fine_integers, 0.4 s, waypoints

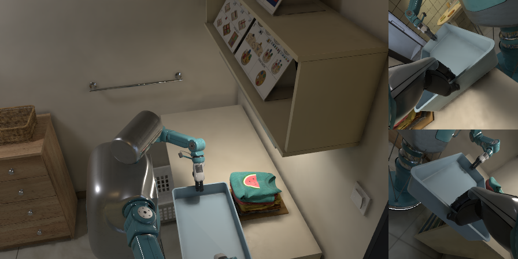R 354 -326 63, 0 0 -100, 4 100 0, 0, tips 16 44 123, 22 55 125, 4 56 125. L 372 155 61, -1 -1 -100, 4 100 -1, 0, tips 16 -43 123, 22 -55 125, 4 -55 125. Base. Camera 128 -1086 1378, 15 79 -60, 98 -21 -3
35391,-32622,6258,625,31392,33,0,1576,4399,12292,2185,5536,12504,387,5575,12510,37177,15541,6072,-597,-31357,85,0,1566,-4342,12311,2190,-5463,12517,390,-5542,12482,0,0,0

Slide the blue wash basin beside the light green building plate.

33830,-20818,7709,627,31398,-6,0,1957,7535,10443,1895,3176,11259,485,4136,11762,35576,27550,7479,-591,-31360,64,57,2061,-7573,10392,1869,-2969,11204,480,-4252,11819,-3,-1,0
